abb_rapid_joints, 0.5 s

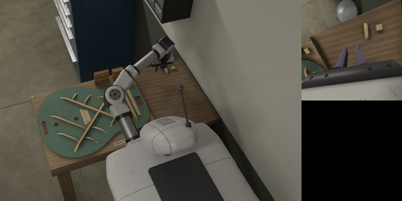R joints -14 112 83 80 81 93 -60, 778 -277 50, 23 -3 -97, -14 -99 0, 24. Torso joints 455. Base. Camera -342 364 1404, 54 -30 -78, -40 -91 7
MoveAbsJ [-14.3,111.8,82.9,80.4,81.2,93.4,-60.0], vmax, fine, tool0;
g_MoveTo 23.7;
Set_torso [455.0];
Set_base [0.0,0.0,0.0];

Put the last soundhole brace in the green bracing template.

MoveAbsJ [-4.4,110.3,87.4,71.1,86.5,89.4,-57.5], vmax, fine, tool0;
